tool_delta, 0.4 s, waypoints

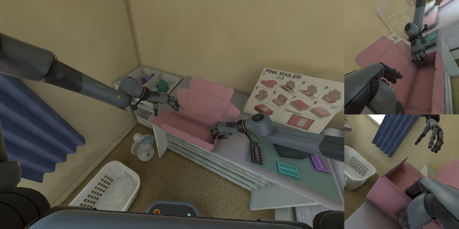R 250 563 334, -13 99 5, -90 -14 40, 3, tips 18 40 122, 25 60 124, 6 60 123, -14 59 120. L -30 439 418, 26 97 5, -95 26 -17, 96, tips 16 13 122, 29 -106 123, 6 -107 125, -18 -107 121. Base. Head 3 48. Camera 1362, 0 74 67, 100 0 0

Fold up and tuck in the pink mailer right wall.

R502472496500500499497t505529485i498480491m500492497r500496499 L500500500t500500500i500500500m500500500r500500500 B500500500 E501500
